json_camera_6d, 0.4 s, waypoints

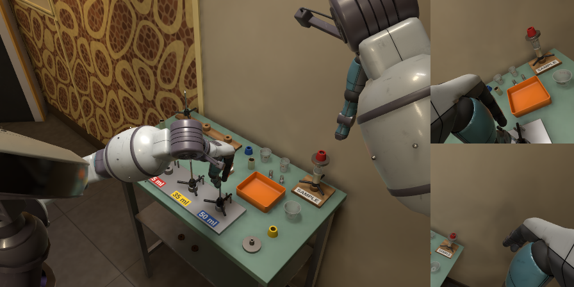R 269 -53 669, 2 77 63, 75 -43 50, 119, tips 21 -13 152, 30 130 154, 6 130 155. L 17 107 1121, 2 77 64, -56 54 -63, 2, tips 21 -41 153, 24 -72 155, 9 -55 81. Base. Camera 934, -2 -77 -63
{"right": {"position": [0.269, -0.053, 0.669], "rotation": [-0.657, -0.468, 0.592, 0.754, -0.428, 0.498], "gripper": 0.119, "thumb": [0.021, -0.013, 0.152], "index": [0.030, 0.130, 0.154], "middle": [0.006, 0.130, 0.155]}, "left": {"position": [0.017, 0.107, 1.121], "rotation": [0.829, 0.343, -0.441, -0.558, 0.538, -0.631], "gripper": 0.002, "thumb": [0.021, -0.041, 0.153], "index": [0.024, -0.072, 0.155], "middle": [0.009, -0.055, 0.081]}, "base": [0.000, 0.000, 0.000]}

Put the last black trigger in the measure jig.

{"right": {"position": [0.269, -0.053, 0.669], "rotation": [-0.657, -0.467, 0.592, 0.754, -0.430, 0.497], "gripper": 0.119, "thumb": [0.021, -0.013, 0.152], "index": [0.030, 0.130, 0.154], "middle": [0.006, 0.130, 0.155]}, "left": {"position": [0.010, 0.043, 1.096], "rotation": [0.828, 0.344, -0.444, -0.561, 0.536, -0.631], "gripper": 0.010, "thumb": [0.021, -0.036, 0.153], "index": [0.023, -0.080, 0.155], "middle": [0.009, -0.054, 0.089]}, "base": [0.001, 0.000, 0.000]}
